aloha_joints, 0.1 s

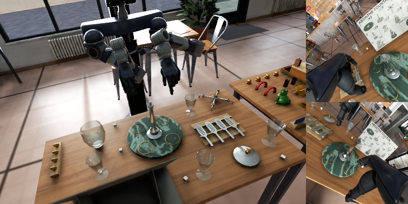R joints -60 55 35 120 -51 -115 -16, 421 -73 226, 0 0 -100, 100 0 0, 96, tips 15 -12 123, 21 106 124, 4 106 125, -13 107 122, -28 104 102. L joints 23 89 -63 86 53 -95 54, 579 82 271, 3 -2 -100, -100 -2 -3, 48, tips 15 -4 124, 15 -90 126, 7 -44 74, -10 -40 66, -21 -39 60. Torso joints 455. Base. Camera 1288 -164 765, -78 18 -61, 30 95 -10
[0.402, 1.547, -1.098, 1.508, 0.924, -1.661, 0.942, 0.50, 0.015, -0.004, 0.124, 0.015, -0.090, 0.126, 0.007, -0.044, 0.074, -0.010, -0.040, 0.066, -0.021, -0.039, 0.060, -1.042, 0.965, 0.615, 2.087, -0.894, -2.016, -0.287, 1.00, 0.015, -0.012, 0.123, 0.021, 0.106, 0.124, 0.004, 0.106, 0.125, -0.013, 0.107, 0.122, -0.028, 0.104, 0.102, 0.455, 0.000, 0.000, 0.000]

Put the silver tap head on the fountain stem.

[0.528, 1.509, -1.073, 1.598, 0.949, -1.671, 0.892, 0.50, 0.015, -0.003, 0.125, 0.015, -0.090, 0.126, 0.007, -0.044, 0.073, -0.010, -0.040, 0.066, -0.021, -0.039, 0.059, -1.043, 0.963, 0.616, 2.088, -0.893, -2.014, -0.285, 1.00, 0.015, -0.012, 0.123, 0.021, 0.106, 0.124, 0.004, 0.106, 0.125, -0.013, 0.107, 0.122, -0.028, 0.104, 0.102, 0.456, 0.000, 0.000, 0.000]
